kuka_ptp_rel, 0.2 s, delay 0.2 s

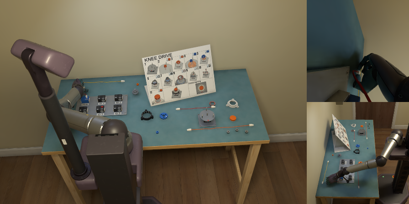R joints -60 98 -63 62 -26 -12 47, 729 306 1, 60 -39 -69, 60 80 7, 7, tips 15 31 106, 18 62 108, 7 44 74, -10 40 66, -22 39 60. Torso joints 794. Base. Camera -791 -227 1429, 69 4 -72, -1 -100 -7

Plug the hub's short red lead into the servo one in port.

PTP_REL {A1 -0.04, A2 0.00, A3 -0.03, A4 0.05, A5 0.02, A6 -0.02, A7 0.01}
GRIP(0.0)
SET_thumb({thumb_x 0.3, thumb_y 1.5, thumb_z 0.1})
SET_index({index_x 0.2, index_y -2.0, index_z 0.2})
